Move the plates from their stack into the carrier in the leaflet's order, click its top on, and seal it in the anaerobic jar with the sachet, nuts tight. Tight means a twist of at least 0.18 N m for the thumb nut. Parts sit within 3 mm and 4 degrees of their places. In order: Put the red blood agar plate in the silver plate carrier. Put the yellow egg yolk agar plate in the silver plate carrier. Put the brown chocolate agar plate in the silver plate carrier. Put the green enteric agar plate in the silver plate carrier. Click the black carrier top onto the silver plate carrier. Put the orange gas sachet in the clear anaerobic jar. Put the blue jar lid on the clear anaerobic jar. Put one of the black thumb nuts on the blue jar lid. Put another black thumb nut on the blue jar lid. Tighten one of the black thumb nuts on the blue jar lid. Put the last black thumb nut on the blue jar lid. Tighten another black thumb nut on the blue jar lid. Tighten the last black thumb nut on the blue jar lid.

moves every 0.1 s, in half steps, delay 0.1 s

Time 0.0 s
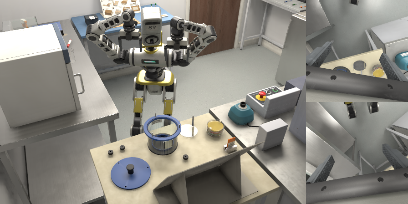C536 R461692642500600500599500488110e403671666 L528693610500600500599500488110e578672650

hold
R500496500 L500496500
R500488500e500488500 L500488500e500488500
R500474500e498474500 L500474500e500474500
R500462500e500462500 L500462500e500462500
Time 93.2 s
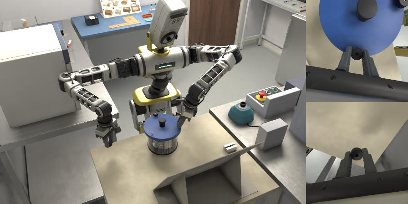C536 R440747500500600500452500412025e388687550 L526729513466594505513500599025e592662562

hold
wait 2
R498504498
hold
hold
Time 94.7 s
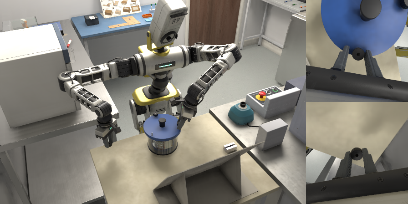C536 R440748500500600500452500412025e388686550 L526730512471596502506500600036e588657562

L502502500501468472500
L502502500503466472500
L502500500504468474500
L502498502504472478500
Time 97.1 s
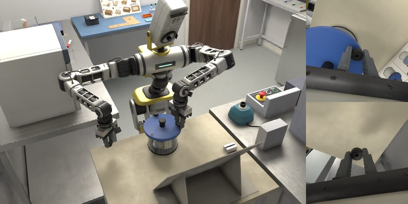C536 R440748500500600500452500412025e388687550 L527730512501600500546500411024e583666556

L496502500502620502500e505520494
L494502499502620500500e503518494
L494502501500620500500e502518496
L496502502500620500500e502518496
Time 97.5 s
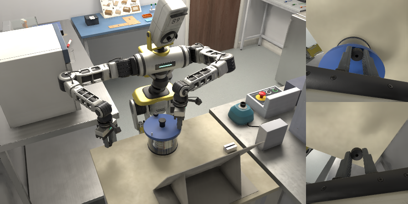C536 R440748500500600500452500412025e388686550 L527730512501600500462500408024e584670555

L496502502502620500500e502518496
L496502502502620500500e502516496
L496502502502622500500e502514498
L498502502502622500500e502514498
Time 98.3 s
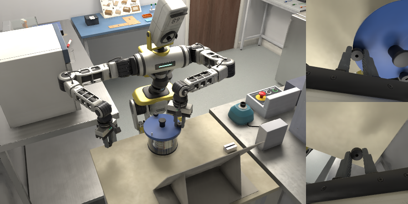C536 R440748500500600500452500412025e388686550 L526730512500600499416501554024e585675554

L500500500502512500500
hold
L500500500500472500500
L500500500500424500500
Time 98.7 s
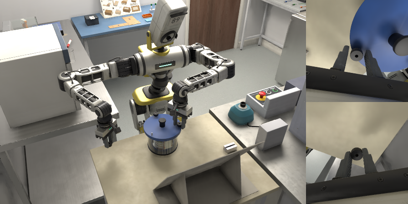C536 R440748500500600500452500412025e388686550 L526730512500600500421500561036e585676554

L500500500500392500500e500488504
L500500500500382500500e500482504
L500498502500380500500e500484504
L500498500500378500500e498486502
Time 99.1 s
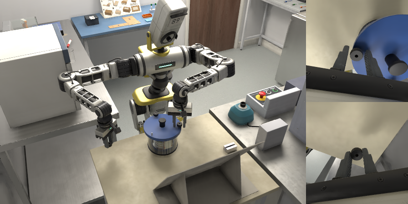C536 R440748500500600500452500412025e388686550 L526730512500600500401500488036e585673555

L500500500500378500500e498486502
L498498500500380500500e496484502
L498500500500380500500e496486504
L500500500500380500500e496486504
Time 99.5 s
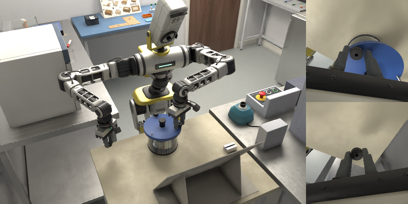C536 R440748500500600500452500412025e388686550 L526730512500600500448500415036e584670555

L500500500500380500500e496484504
L502500500500380500500e496482504
L500500500500380500500e494482503
L500500500500380500500e494482503
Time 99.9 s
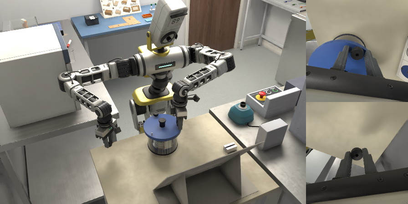C536 R440748500500600500452500412025e388687550 L526730512500600500534500406036e583666556

L500498500500380500500e494480503
L502498500500378500500e493478505
L502500502500378500500e491478505
L500500500500380500500e491480505
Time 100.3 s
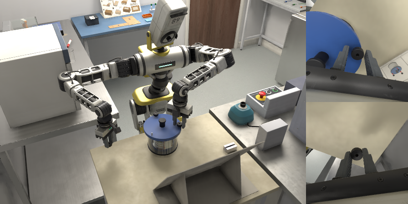C536 R440748500500600500452500412025e388686550 L526730512500600500595500468036e581662557

L500498500500380502500e489478507
L500498500500380502500e487476507
L500500502500380500500e485476507
L500500500500380500500e483474506
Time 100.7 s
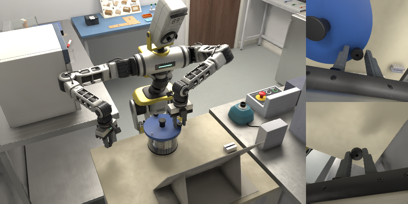C536 R440748500500600500452500412025e388686550 L526730512500600500584500554036e579657559

L500500500500380500500e483474508
L500498500500380500500e481474508
L500500500500406500485e485480509
L500500500500454500500
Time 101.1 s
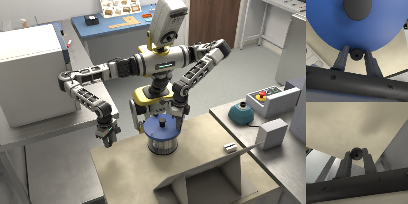C536 R440748500500600500452500412025e388686550 L526730512500600500513500599033e575651560

L500500500500488500500
hold
L500500500500500500495
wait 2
L500502500500550500500
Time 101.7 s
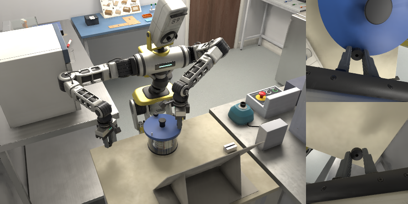C536 R440748500500600500452500412025e388686550 L526730512500600500501500600025e575651560

L500502500500600500500e519522492
L500502500500618500500e519524492
L500502500500618500500e519526492
L500502500500618500500e517528492
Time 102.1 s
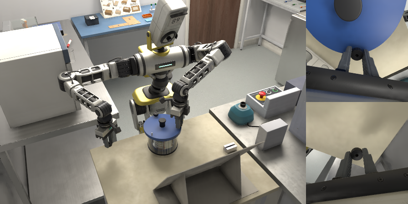C536 R440748500500600500452500412025e388686550 L526730512500600500564500577025e578656559

L500502498502620500500e515526493
L498502498502620500500e513526493
L498502498500618500500e511524493
L498502498500618500500e509522495
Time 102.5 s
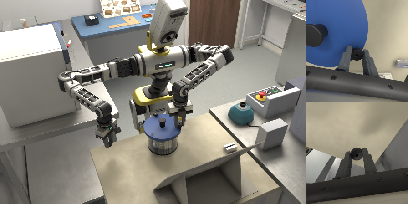C536 R440748500500600500452500412025e388686550 L527730513500600500600500499025e581661557

L496502498500618500500e509522495
L496502498500620500500e507522495
L496502498500620502500e507520495
L496502500500618502500e507520495
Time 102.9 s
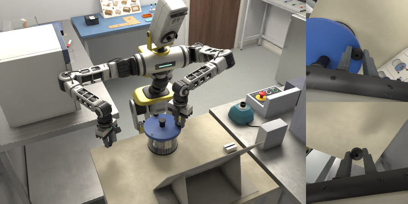C536 R440748500500600500452500412025e388686550 L527730512501600500563500422025e583666556

L496502500500618500500e505520494
L498502500500620500500e502520496
L498502500500620500500e502518496
L498502500500620500500e504516496
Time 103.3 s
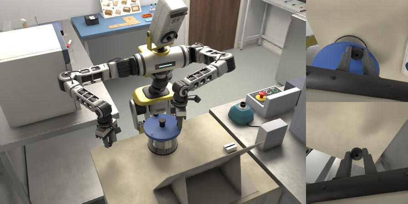C536 R440748500500600500452500412025e388687550 L527730512501600500480500402024e584670555

L498502502500618500500e504514496
L498502502500618500500e502516496
L498502502502620500500e502516498
R500500500 L498502502502620500500e500514498
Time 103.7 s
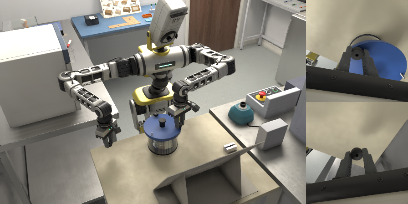C536 R440748500500600500452500412025e388686550 L527730512501600499412500453024e585673555

L498500502502620500500e500514498
L498500502502618500500e500512498
L498500502500610500515e500510498
L498500502500570500512
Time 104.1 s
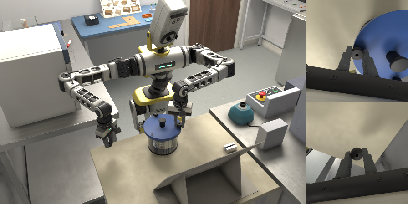C536 R440748499500600500452500412025e388687550 L526730512500600500408500538027e585675554

L500500500500526500500
hold
L500500500500492500500
L500500500500450500500
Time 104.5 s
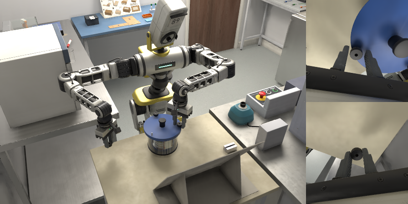C536 R440748499500600500452500412025e388687550 L526730512500600499417500556036e585676554

L500500498500404500500e498490500
L500500498500384500500e498486502
L500502500500380500500e498486502
L500502502500380500500e498488502
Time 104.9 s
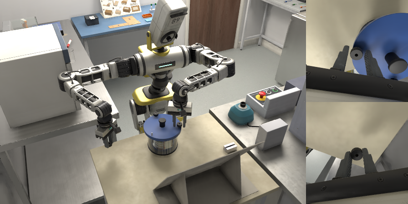C536 R440748499500600500452500412025e388686550 L526730512500600500400500491036e585673555

L500498500500380500500e498486502
L500500502500378500500e498486504
L500500500500378500500e498486504
L500500500500380500500e498486504
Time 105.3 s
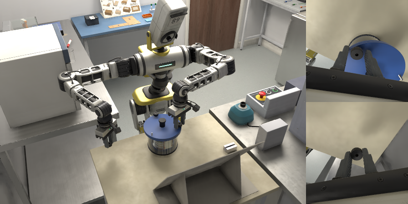C536 R440748500500600500452500412025e388687550 L526730512501600500445500417036e584670555

L500500500500380500500e498484504
L500500500500380500500e496482504
L500500500500380500500e496482504
L500500500500378500500e496482504
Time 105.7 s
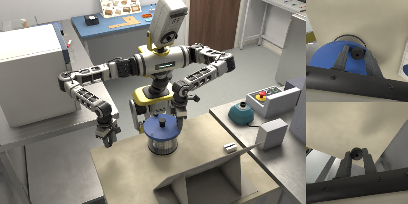C536 R440748499500600500452500412025e388686550 L526730512501600500530500405036e583667556

L500500500500378500500e493482505
L500500500500380500500e493480505
L500498500500380500500e493480505
L500498500500380500500e491478505
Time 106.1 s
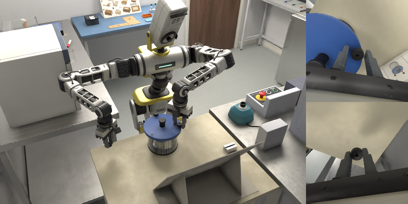C536 R440748499500600500452500412025e388686550 L526730512500600500594500465036e582662557

L500500500500380500500e489478507
L500500500500380500500e489476507
L500500500500380500500e487476507
L500500500498380500500e487476507
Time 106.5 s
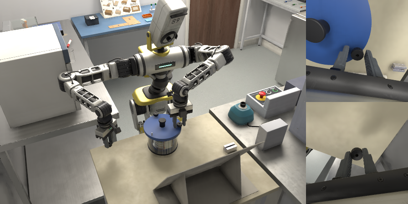C536 R440748499500600500452500412025e388686550 L526730512500600501586500551036e579657558

L500502500500378500500e485476509
L500500500500378500500e481474508
L498500500500388500485e481476508
L500500500500430500500
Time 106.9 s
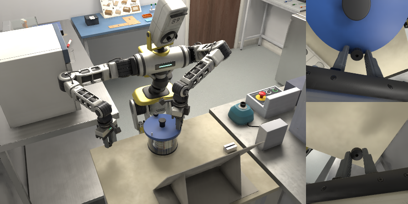C536 R440748499500600500452500412025e388686550 L526730512500600500514500599036e575652560

L500500500500474500500
hold
L500500500500510500500
L500500500500550500495
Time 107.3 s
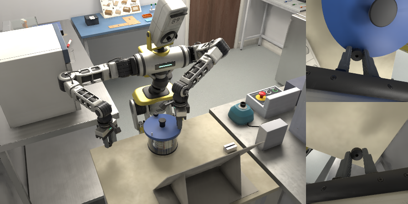C536 R440748499500600500452500412025e388686550 L526730512500600500494500600025e575652560

L500500500500594500500e517520494
L500500500500616500500e519522494
L502500498500620500500e519524494
L502500498500622500500e517526494
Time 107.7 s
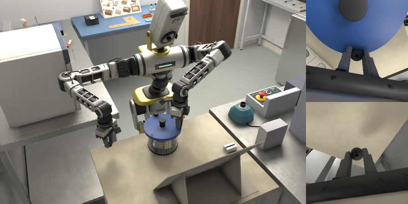C536 R440748500500600500452500412025e388686550 L526730513500600500558500581024e578657558

L500500498500622500500e515526493
L500500498500620502500e513524493
L498500498500620502500e511524493
L498500498500620500500e509524493
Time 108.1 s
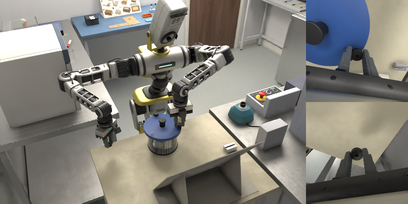C536 R440748500500600500452500412025e388687550 L527730513500600500600500505024e581662557

L496500498500620500500e507522493
L496500498500620500500e507520495
L496500498500622500500e505520494
L496500500500622500500e504520496
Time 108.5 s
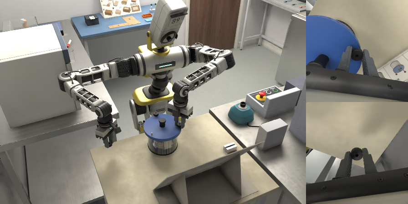C536 R440748499500600500452500412025e388686550 L527730512500600500566500425024e583666556

L496500502500622500500e504518496
L496500502500622500500e504516496
L496500502500620500500e502516496
L496500504500620500500e502516496
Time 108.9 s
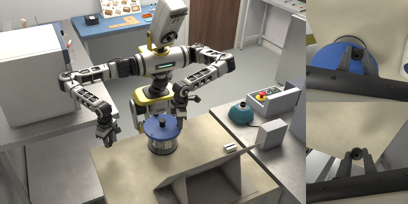C536 R440748499500600500452500412025e388686550 L527730512501600500483500402024e584670555

L496500504502622500500e502516496
L496500504502622500500e502514496
Re500504500 L496500504502622500500e502514498
L497500506502622500500e502512498
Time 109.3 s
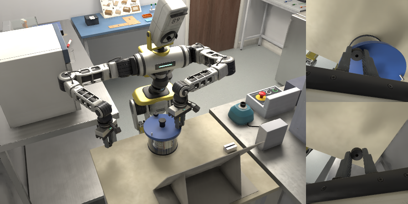C536 R440748499500600500452500412025e388686550 L527730512501600499412500452024e585673555

L497500506502622500500e502512498
L498500504502620500500e500512498
L498500502500612500500e500512498
L498500502500572500500e500506500
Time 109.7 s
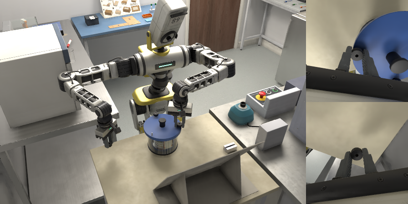C536 R440748499500600500452500412025e388686550 L526730512500600499407500538024e585676554

hold
L500500502500504500500
hold
L500500502500500500515
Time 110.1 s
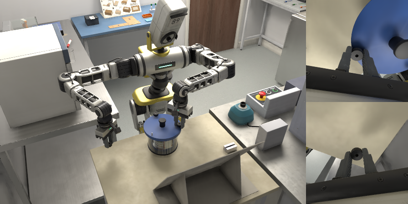C536 R440748499500600500452500412025e388687550 L526730512500600499418500557024e585676554

L500500502500500500512
hold
hold
L500500500500492500500
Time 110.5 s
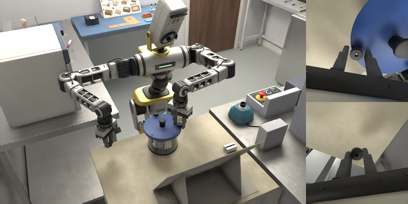C536 R440748499500600500452500412025e388687550 L526730512500600499418500557036e585676554

L500500500500450500500
L500500500500404500500
L500500500500384500500e498488502
L500500500500380500500e498482502
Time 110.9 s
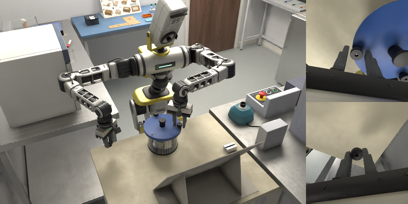C536 R440748499500600500452500412025e388687550 L526730512500600499401500513036e585675555

L500500500500378500500e498484502
L500500500500380500500e498488502
L500500500500380500500e498488502
L500500500500380500500e498486504
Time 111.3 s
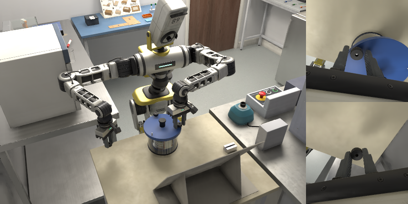C536 R440748500500600500452500412025e388686550 L526730512501600500427500431036e584672555

L500500500500380500500e496484504
L500500500500378500500e496484504
L498500500500378500500e496484504
L500500500500380500500e496484504
